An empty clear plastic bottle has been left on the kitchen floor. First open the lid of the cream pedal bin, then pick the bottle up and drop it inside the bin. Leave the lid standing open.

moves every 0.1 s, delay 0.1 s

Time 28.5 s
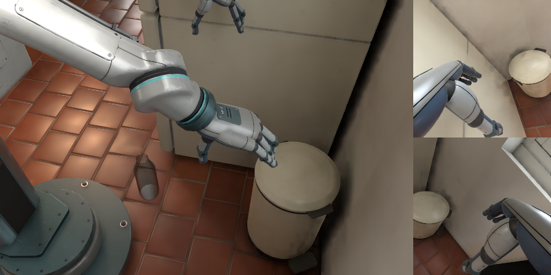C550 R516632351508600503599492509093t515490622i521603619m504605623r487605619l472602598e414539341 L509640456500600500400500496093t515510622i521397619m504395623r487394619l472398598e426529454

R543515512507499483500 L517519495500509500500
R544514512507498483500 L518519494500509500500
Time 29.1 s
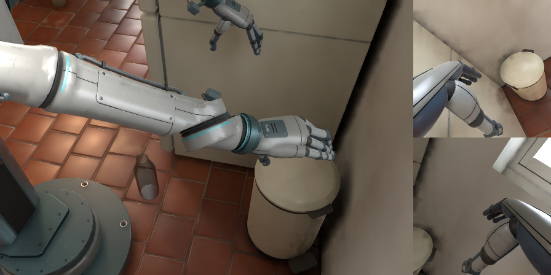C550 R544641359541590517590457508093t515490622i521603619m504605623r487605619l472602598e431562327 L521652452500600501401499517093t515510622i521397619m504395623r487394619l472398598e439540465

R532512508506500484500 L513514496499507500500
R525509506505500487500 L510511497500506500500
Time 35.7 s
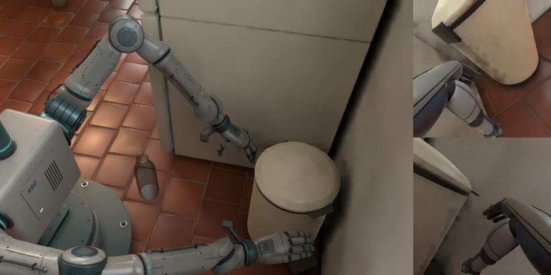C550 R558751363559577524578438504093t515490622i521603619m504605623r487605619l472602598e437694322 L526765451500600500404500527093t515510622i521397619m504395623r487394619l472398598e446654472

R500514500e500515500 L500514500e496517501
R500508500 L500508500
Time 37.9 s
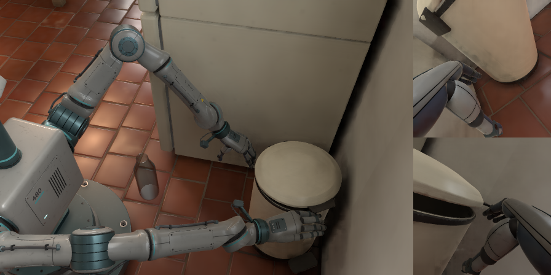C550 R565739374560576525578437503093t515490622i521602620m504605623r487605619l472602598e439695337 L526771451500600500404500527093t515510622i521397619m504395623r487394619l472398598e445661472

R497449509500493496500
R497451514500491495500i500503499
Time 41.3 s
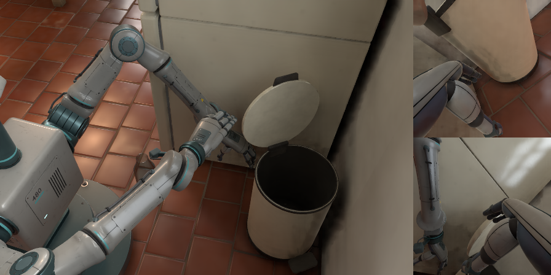C550 R504697418534578552537438569093t515490622i521604619m504605623r487605619l472602598e424673310 L526771451500600500404500527093t515510622i521397619m504395623r487394619l472398598e445661472

R461530514493493505500
R462532515493493505500
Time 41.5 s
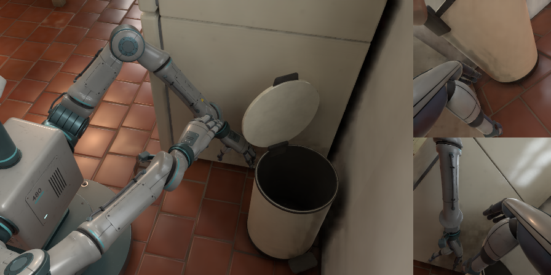C550 R495704420528582550535443575093t515490622i521604619m504605623r487605619l472602598e423671310 L526771451500600500404500527093t515510622i521397619m504395623r487394619l472398598e445661472

R462534518493493505500
R462535520493493504500
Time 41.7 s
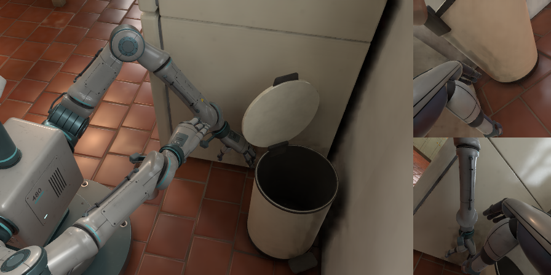C550 R486711424523585547533448579093t515490622i521604619m504605623r487605619l472602598e422669311 L526771451500600500404500527093t515510622i521397619m504395623r487394619l472398598e445661472

R463536520493493504500
R464536519493492504500
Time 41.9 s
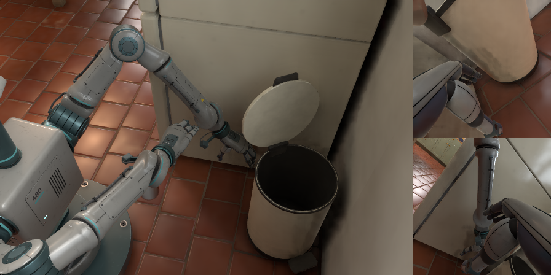C550 R478719428518588543530453583093t515490622i521604619m504605623r487605619l472602598e423668314 L526771451500600500404500527093t515510622i521397619m504395623r487394619l472398598e445661472

R465536520493493504500
R465534522493493504500
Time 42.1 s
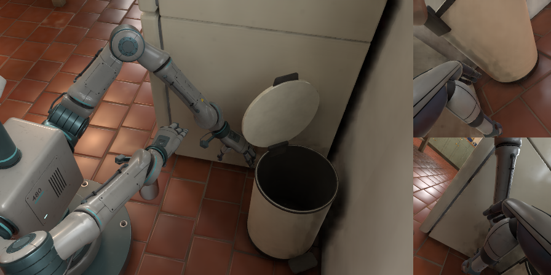C550 R470726432513591540527458587093t515490622i521604619m504605623r487605619l472602598e424667318 L526771451500600500404500527093t515510622i521397619m504395623r487394619l472398598e445661472

R466533523493493504500
R467534523493494504500
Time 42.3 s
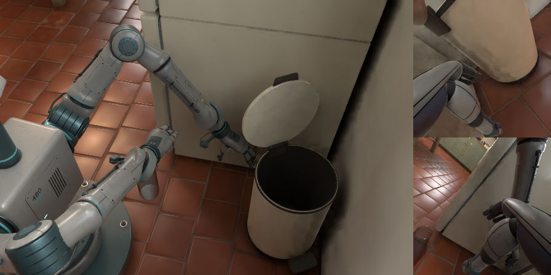C550 R462734436508593535523464590093t515490622i521604619m504605623r487605619l472602598e425666323 L526771451500600500404500527093t515510622i521397619m504395623r487394619l472398598e445661472

R467535523494494504500
R469535522494494504500
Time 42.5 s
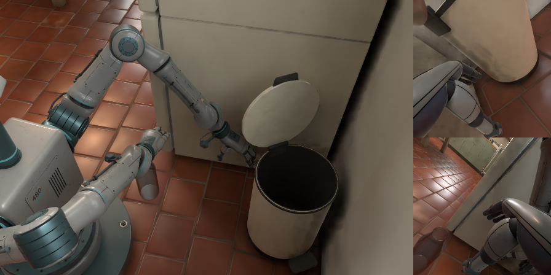C550 R455742441503595531520469593093t515490622i521604619m504605623r487605619l472602598e427666330 L526771451500600500404500527093t515510622i521397619m504395623r487394619l472398598e445661472

R474530519495495503500
R479523515496496502500
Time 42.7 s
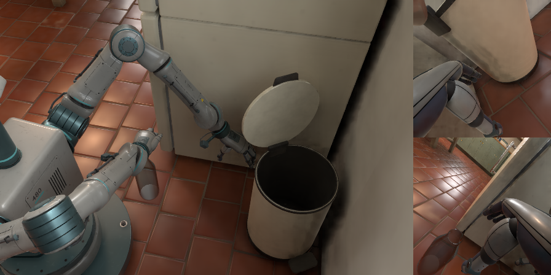C550 R448749446499596526516474595093t515490622i521604619m504605623r487605619l472602598e428667338 L526771451500600500404500527093t515510622i521397619m504395623r487394619l472398598e445661472

R488512508
hold
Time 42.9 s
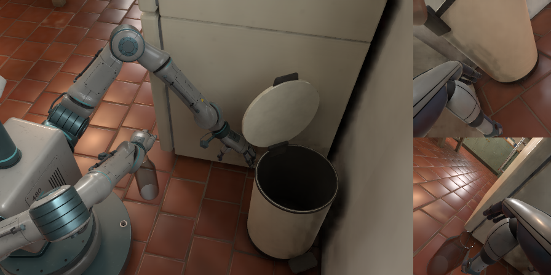C550 R443755449497597523514478596093t515490622i521604619m504605623r487605619l472602598e429668343 L526771451500600500404500527093t515510622i521397619m504395623r487394619l472398598e445661472

hold
hold
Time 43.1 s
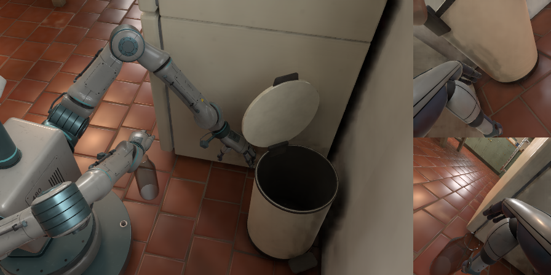C550 R442756450497597523514478597093t515490622i521604619m504605623r487605619l472602598e429668345 L526771451500600500404500527093t515510622i521397619m504395623r487394619l472398598e445661472

hold
R501511500t500506500i500495502m500494500r500494500l500496502
R501522501t500512500i500489503m500488500r500488500l500492504
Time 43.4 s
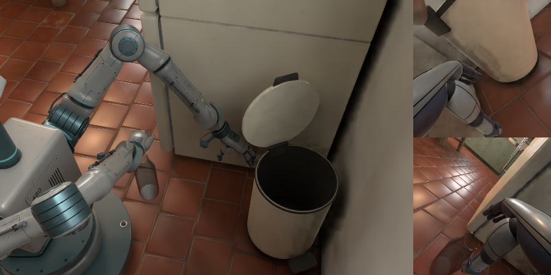C550 R442756450497597523514478597093t515490622i521604619m504605623r487605619l472602598e429668344 L526771451500600500404500527093t515510622i521397619m504395623r487394619l472398598e445661472

R501526501t500503500i500499500m500499500r500494500l500496502
R500525501t500513501i500494501m500497500r500495500l500496502
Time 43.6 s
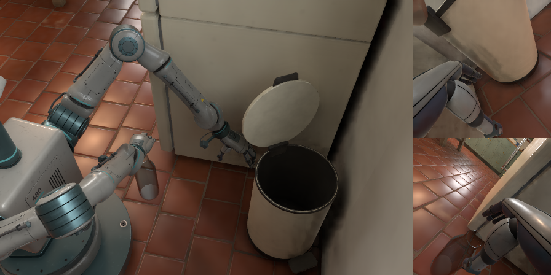C550 R443760450496597523514478597088t515496622i521598621m504599623r488599620l472598601e430671345 L526771451500600500404500527093t515510622i521397619m504395623r487394619l472398598e445661472

R500523501t500504500i500499500m500496500r500497500l500501500
R501521501i500495502m500496500l501500500
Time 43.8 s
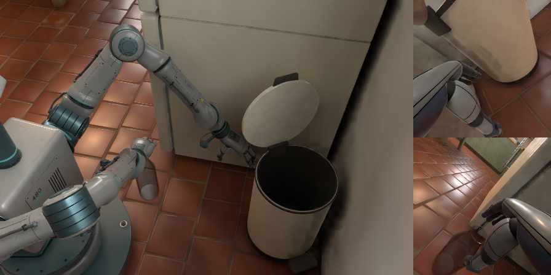C550 R443765450496597523514478597084t515499622i521597621m504599623r488596620l472595602e432674347 L526771451500600500404500527093t515510622i521397619m504395623r487394619l472398598e445661472

R501512501i500497501m500500499l501498501
R500504501i500498501m500498500l500497501
